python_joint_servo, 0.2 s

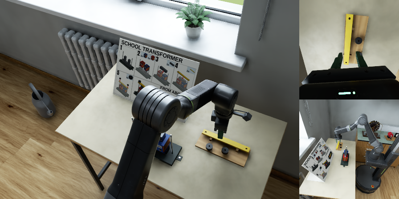R joints 2 49 68 -2 62 73, 651 -97 96, 1 -3 -100, -97 -26 0, 42. Torso joints 405. Base. Camera 11 -308 1110, 47 43 -77, 58 -81 -10
arm.servo_j([0.043, 0.853, 1.188, -0.035, 1.091, 1.282])
arm.gripper.move(0.042)
torso.move(0.405)
base.move(0.000, 0.000, 0.000)

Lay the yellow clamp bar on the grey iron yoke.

arm.servo_j([0.054, 0.881, 1.166, -0.015, 1.096, 1.386])
